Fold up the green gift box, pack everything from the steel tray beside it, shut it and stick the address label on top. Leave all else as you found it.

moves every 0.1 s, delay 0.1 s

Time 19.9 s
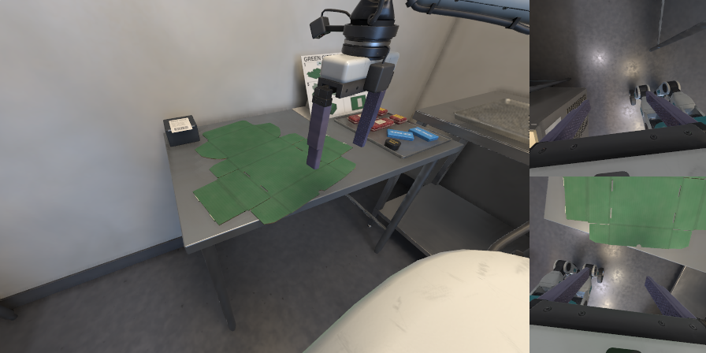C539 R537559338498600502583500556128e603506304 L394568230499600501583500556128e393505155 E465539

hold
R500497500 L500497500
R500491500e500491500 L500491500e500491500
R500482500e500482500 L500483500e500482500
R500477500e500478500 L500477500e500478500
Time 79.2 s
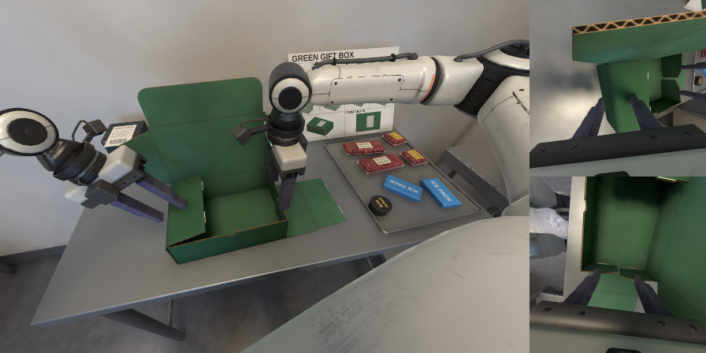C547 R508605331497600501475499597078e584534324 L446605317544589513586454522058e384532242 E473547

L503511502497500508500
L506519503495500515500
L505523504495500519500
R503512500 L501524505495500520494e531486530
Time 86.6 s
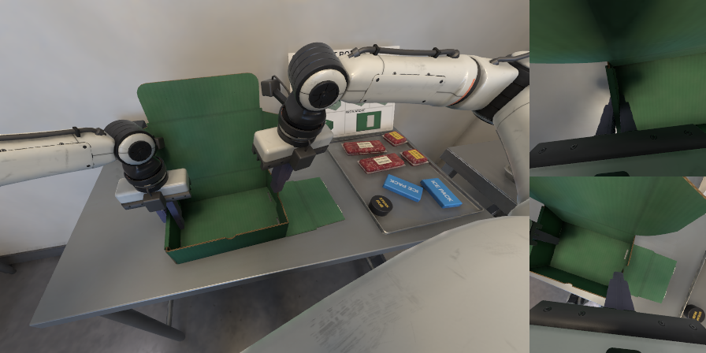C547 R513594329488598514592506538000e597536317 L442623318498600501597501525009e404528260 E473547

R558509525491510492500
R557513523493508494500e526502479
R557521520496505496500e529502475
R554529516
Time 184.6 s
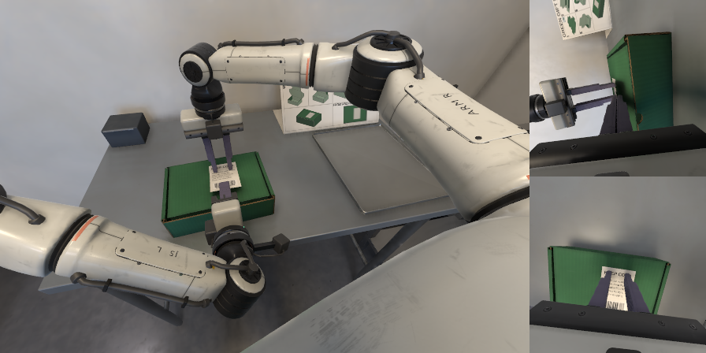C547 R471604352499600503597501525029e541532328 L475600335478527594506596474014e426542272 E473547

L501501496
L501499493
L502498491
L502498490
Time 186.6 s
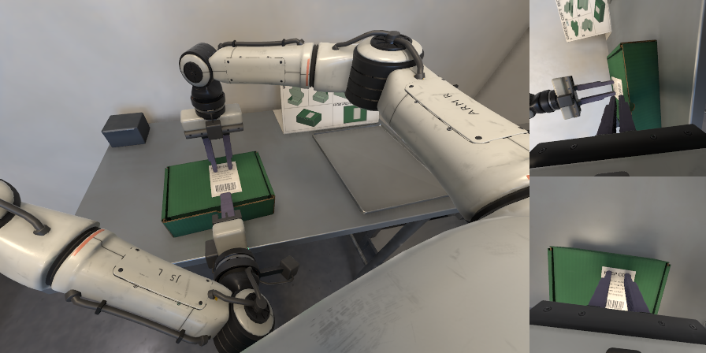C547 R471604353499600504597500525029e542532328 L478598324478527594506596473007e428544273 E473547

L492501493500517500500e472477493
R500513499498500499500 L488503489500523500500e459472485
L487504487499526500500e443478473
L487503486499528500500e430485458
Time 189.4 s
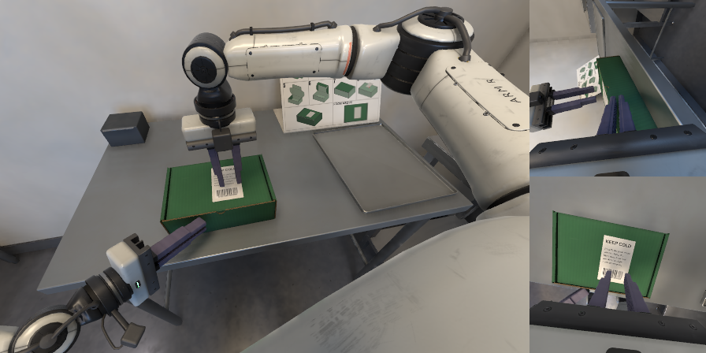C547 R481594333499600503597500524029e554526328 L464607310557527577484596478007e375546224 E473547

R539471510500500500540e537490495 L474472478500500500540e488495440
R531479508500500500540e528493495 L478478483500500500540
R521487505499500499540 L485486490500500500540
R515491504499500499540 L488490493500501499540
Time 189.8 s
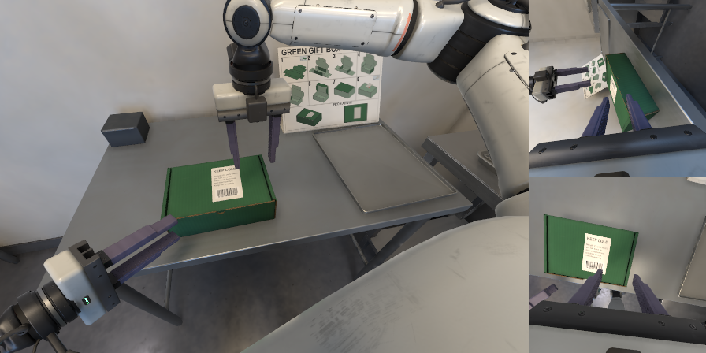C547 R496582337498600502597501525075e570521326 L453596302557528578483596478047e370543199 E473547

R515491504500500499540 L488490493500501499540
R515490503500500499531e506499499 L487490492500500500540e502504474
R516489504e512497497 L487489492501500500540e503495478
R517489505e515496495 L485489492500500500540e501484484
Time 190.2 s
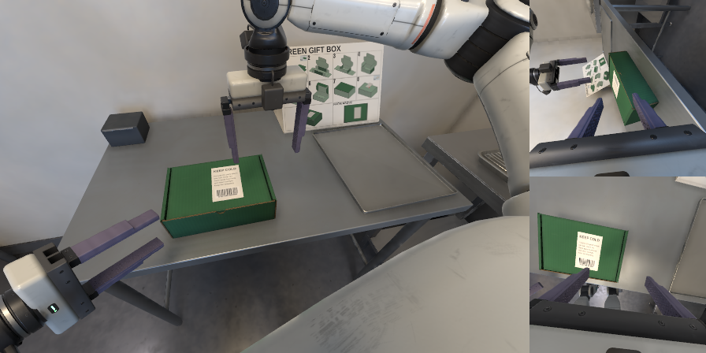C547 R503578338499600502597500525128e576520324 L447592298557528578483596478087e371544187 E473547

R517489504500500500500 L487488491500500500540
R510494502 L493493494500500499540
L498498498500500499536
hold
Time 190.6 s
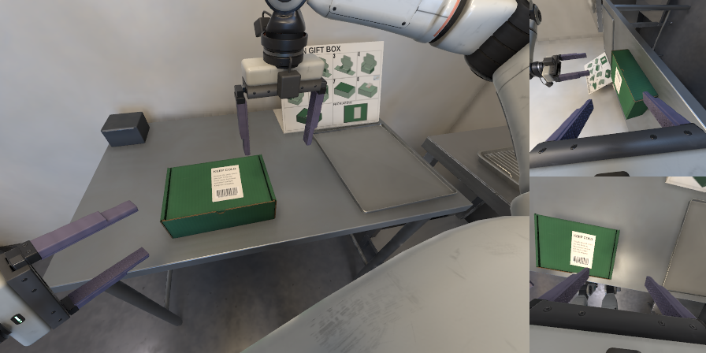C547 R507575339499600502597501525128e579520323 L444588296557527578484596478125e371539183 E473547

hold
R501500500
hold
hold
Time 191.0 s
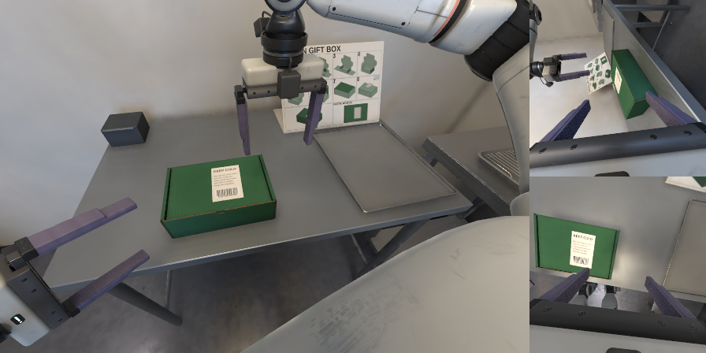C547 R508575340499600502597500525128e579520323 L444588296557527578484596478128e371539183 E473547

hold
hold
hold
L500499499
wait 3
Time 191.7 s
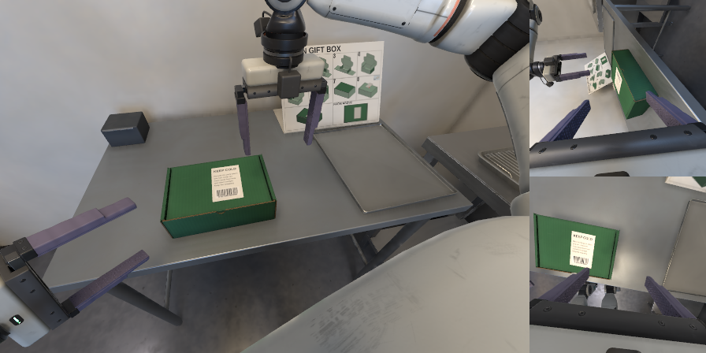C547 R508575340499600502597500525128e579520323 L444588296557527578484596478128e371538183 E473547

hold
hold
hold
hold
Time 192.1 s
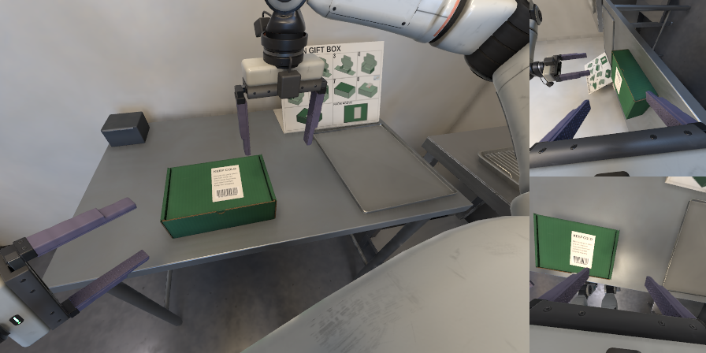C547 R508575340499600502597500525128e579520323 L444588296557527578484596478128e371538183 E473547

hold
hold
hold
hold
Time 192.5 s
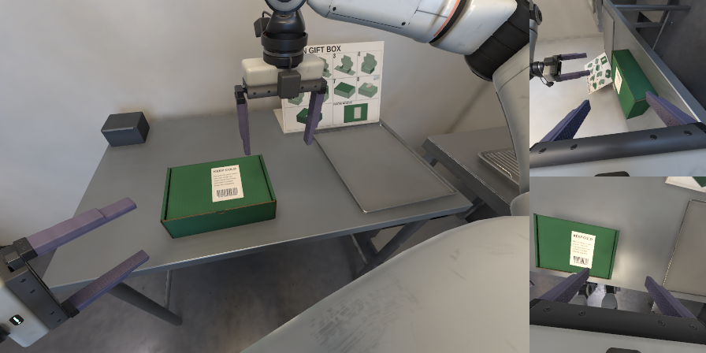C547 R508575340499600502597500525128e579520323 L444588296557527578484596478128e371538183 E473547

done
